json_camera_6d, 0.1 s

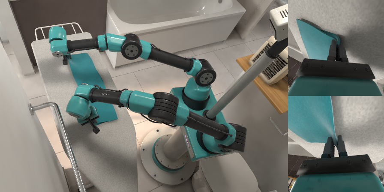R -460 -240 1287, -6 37 93, -90 37 -21, 14. L -264 124 1113, 15 39 91, -89 45 -4, 5. Camera 1939, 19 -52 -83
{"right": {"position": [-0.460, -0.240, 1.287], "rotation": [0.424, 0.852, -0.308, -0.904, 0.374, -0.209], "gripper": 0.014}, "left": {"position": [-0.264, 0.124, 1.113], "rotation": [0.427, 0.803, -0.416, -0.891, 0.451, -0.044], "gripper": 0.005}}

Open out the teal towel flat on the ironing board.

{"right": {"position": [-0.460, -0.240, 1.288], "rotation": [0.422, 0.854, -0.305, -0.904, 0.369, -0.216], "gripper": 0.049}, "left": {"position": [-0.264, 0.125, 1.114], "rotation": [0.427, 0.803, -0.415, -0.891, 0.451, -0.043], "gripper": 0.045}}
